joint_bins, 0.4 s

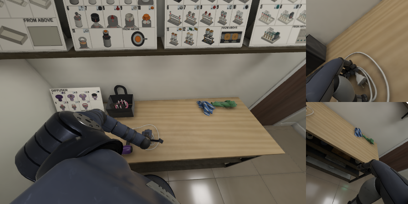R joints -21 119 -49 112 -121 -25 -157, 313 -482 282, 0 0 -100, 87 50 0, 96, tips 15 -12 123, 21 106 124, 4 106 125, -13 107 122, -28 104 102. L joints 21 45 -86 93 -10 -67 127, 362 266 16, 4 -5 -100, -80 -60 0, 63, tips 16 -9 124, 21 -87 125, 3 -86 125, -12 -87 122, -27 -87 110. Torso joints 937. Base. Head 37 49. Camera 112 47 846, 53 40 -75, 61 -80 0

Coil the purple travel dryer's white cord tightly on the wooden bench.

128 128 128 128 128 128 128 255 128 128 128 128 128 128 128 128 128 128 128 128 128 128 128 134 143 116 128 108 172 103 179 128 128 128 128 128 128 128 128 128 128 128 128 127 125 127 128 128 128 128 128 128
